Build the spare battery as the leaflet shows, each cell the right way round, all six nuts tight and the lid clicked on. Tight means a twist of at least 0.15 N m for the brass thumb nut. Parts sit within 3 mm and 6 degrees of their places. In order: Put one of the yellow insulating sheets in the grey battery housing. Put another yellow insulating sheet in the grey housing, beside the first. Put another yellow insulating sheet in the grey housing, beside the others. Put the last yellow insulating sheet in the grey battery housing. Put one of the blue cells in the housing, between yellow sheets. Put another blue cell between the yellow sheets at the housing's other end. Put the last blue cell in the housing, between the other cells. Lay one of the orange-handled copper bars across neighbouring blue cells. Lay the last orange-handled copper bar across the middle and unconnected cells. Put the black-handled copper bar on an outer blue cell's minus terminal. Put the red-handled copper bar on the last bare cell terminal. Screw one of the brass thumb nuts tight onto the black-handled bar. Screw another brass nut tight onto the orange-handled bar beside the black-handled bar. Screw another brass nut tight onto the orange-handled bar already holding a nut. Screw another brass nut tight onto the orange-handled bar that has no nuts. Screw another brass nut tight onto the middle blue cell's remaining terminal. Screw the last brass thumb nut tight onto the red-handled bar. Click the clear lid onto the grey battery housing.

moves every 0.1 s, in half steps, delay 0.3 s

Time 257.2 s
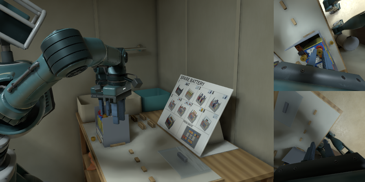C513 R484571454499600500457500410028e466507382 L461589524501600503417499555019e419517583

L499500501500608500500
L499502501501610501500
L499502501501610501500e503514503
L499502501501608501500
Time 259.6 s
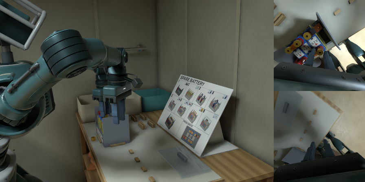C513 R484571454499600500457500410028e465507382 L461589524500600502448502415028e420534588

L500498500500454500500e501488496
L500498500501408499500
L501498499501392499500
L500500497500392500500
L500500500500392500500e499488499
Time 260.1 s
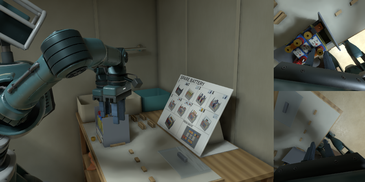C513 R484571454499600500457500410028e466507382 L461589524500600502470502405028e420532587

L500500500500392500500
L499498499500390500500e497488500
L500500500500392500500
L500500500500392500500e499484496
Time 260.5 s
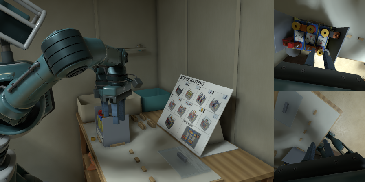C513 R484571454499600500457500410028e466507382 L461589524501600502550502413028e420531587

L500500500500392500500
L501498499501390499500
L500500500500390500500
L500500500500392500500e499484496
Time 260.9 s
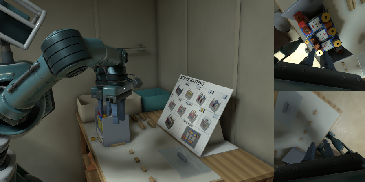C513 R484571454499600500457500410028e466507382 L461589524500600502598500479028e420528587

L500500500500390500500
L500500497500390500500
L500500500500392500500e499484496
L500500500500392500500
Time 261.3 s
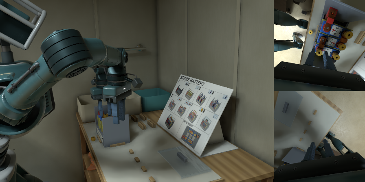C513 R484571454499600500457500410028e466507382 L461589524501600502581498558028e420525586

L500500500500392500500
L500500500500390500500e497482494
L500500500500390500500
L500498497500392500500
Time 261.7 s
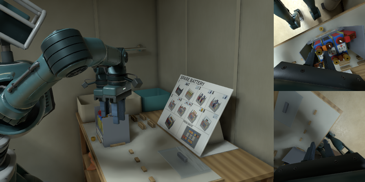C513 R484571454499600500457500410028e466507382 L461589524501600502512498599028e419522585

L501500499500392500500e499482493
L501500499500392500500
L500500500500392500500
L500500500500392500500e496478493
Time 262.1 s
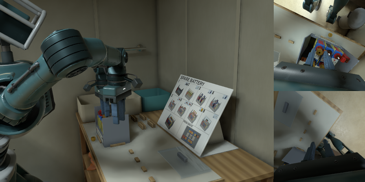C513 R484571454499600500457500410028e466507382 L461589524500600502434499575028e419518584

L499500499500398500500
L499500499501436499500
hold
hold
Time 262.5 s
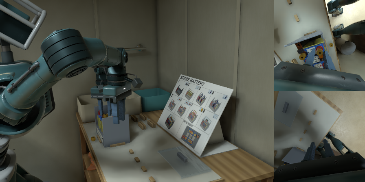C513 R484571454499600500457500410028e466507382 L461589524500600502400500503028e419514582

L501500501500500500472
hold
L500500500
hold
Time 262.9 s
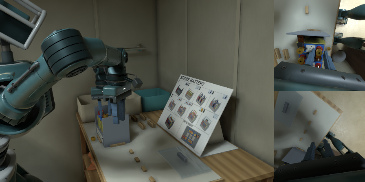C513 R484571454499600500457500410028e466507382 L461589524501600503401501484028e418513582

hold
hold
L500500500500548500500
L500500500500594500500
L500500500499608501500e501516507
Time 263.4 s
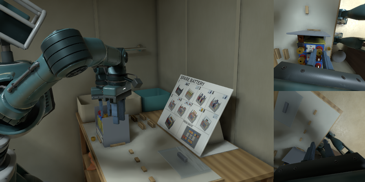C513 R484571454499600500457500410028e466507382 L461589524501600503401501484020e418513582

L501500501499608501500
L501500501500608500500
L501500501500608500500
L501500501500608500500e501512504
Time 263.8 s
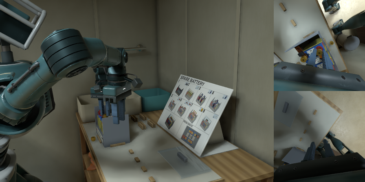C513 R484571454499600500457500410028e466507382 L461589524500600502413499548020e419516583

L501500501500610500500
L501500501500610500500
L501500501500608500500e503514503
L500500500500610500500
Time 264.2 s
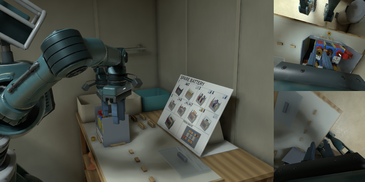C513 R484571454499600500457500410028e466507382 L461589524500600502477498597019e419521585

L500500500500610500500
L500500500500608500500e501512504
L500500500500608500500
L500500500500610500500e500508503
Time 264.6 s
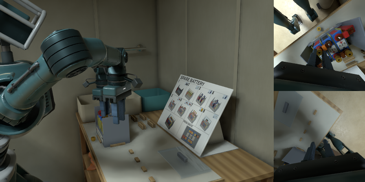C513 R484571454499600500457500410028e466507382 L461589524500600502565498576019e420525586

L500500500500610500500
L500500500500610500500
L499500501499610501500e500512503
L499500501499610501500
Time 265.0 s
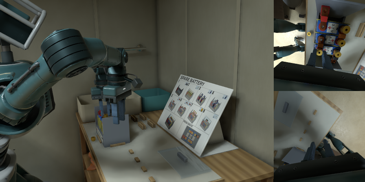C513 R484571454499600500457500410028e466507382 L461589524501600502599499513019e420527586

L499500501500608500500
L499500501501608501500e503506500
L499502501501610501500
L499502501501610501500
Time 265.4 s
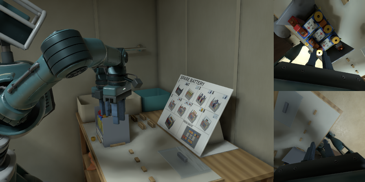C513 R484571454499600500457500410028e465507382 L461589524501600502569501428019e420531587

L499502501500608500500e500510503
L499502501500610500500
L499502501501602501514
L499502501501562501509e501500499
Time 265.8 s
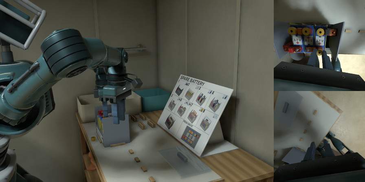C513 R484571454499600500457500410028e466507382 L461589524501600502493502400019e420533587

L501500501500522500500
hold
L500500500
hold
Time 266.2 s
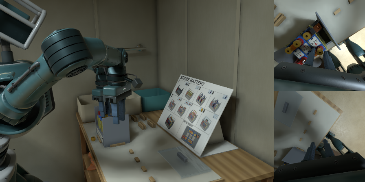C513 R484571454499600500457500410028e466507382 L461589524501600502447502415028e421534587

hold
L500500500500454500500
L500500500500408500500
L501500499500392500500e500488497
L501500499500390500500
